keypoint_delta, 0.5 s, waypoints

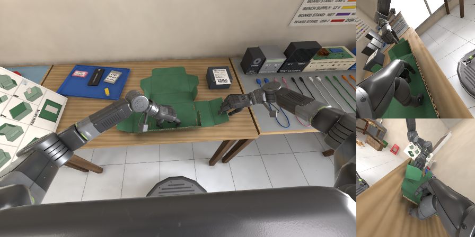R 230 599 391, -42 91 -3, -91 -42 -6, 21, tips 15 22 124, 15 72 125, 7 44 74, -10 40 66, -21 39 59. L -43 611 332, 2 100 2, -99 2 -12, 41, tips 14 -9 119, 15 -86 122, 6 -43 74, -10 -40 66, -21 -39 59. Base. Head -3 58. Camera 1404, 0 85 52, 100 0 0

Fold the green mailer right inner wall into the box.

R479485498503501499495497499t501499500i500499500m500500500r500500500l500500500 L503517498485498496497503496t498500501i501488500m500500500l501500500 B500500500
